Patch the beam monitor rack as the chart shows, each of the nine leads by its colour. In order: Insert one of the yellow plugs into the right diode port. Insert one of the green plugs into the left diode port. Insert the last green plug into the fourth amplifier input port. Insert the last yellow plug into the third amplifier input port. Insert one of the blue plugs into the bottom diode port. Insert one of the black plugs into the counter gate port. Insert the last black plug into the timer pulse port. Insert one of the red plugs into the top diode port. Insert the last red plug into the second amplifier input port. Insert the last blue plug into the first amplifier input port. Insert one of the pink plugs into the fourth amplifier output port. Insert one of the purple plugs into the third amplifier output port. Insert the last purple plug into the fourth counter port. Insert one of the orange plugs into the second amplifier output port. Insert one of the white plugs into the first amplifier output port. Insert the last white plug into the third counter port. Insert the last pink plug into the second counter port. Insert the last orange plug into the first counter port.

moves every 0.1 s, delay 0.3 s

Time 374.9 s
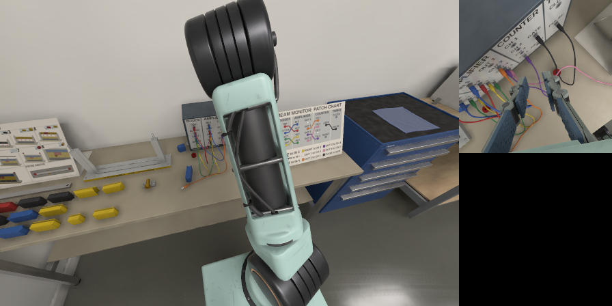C546 R511612414509593536596501473028e501514308 E486546

R543465500500534499500e493512515
R542465500500533499500e496515520
R539467499500531499500
R539468500499530499500
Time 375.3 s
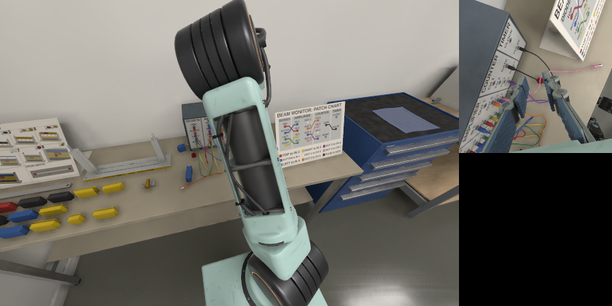C546 R531595414527593525567500426028e498517311 E486546

R531475500499524500500
R522483500500516500500
R511491500500508499500
R503497500500503499500
